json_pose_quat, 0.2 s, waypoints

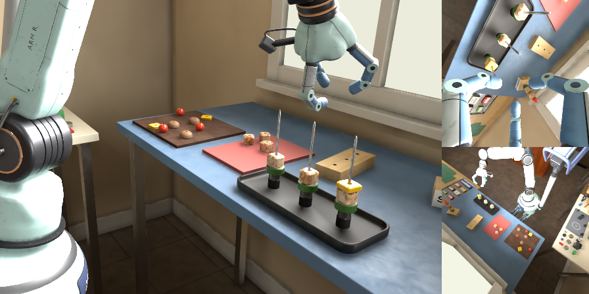R 474 -184 250, 44 19 -88, 81 34 48, 49, tips 0 -32 133, 28 16 133, -28 16 133. Base. Camera 57 -771 405, 32 88 -35, 94 -33 3
{"arm": {"position": [0.474, -0.184, 0.250], "rotation": [0.132, 0.536, 0.808, 0.207], "gripper": 0.049, "thumb": [0.000, -0.032, 0.133], "index": [0.028, 0.016, 0.133], "middle": [-0.028, 0.016, 0.133]}, "base": [0.000, 0.000, 0.000]}

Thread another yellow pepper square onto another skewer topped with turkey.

{"arm": {"middle": [-0.028, 0.017, 0.134]}, "base": [0.001, 0.024, 0.061]}
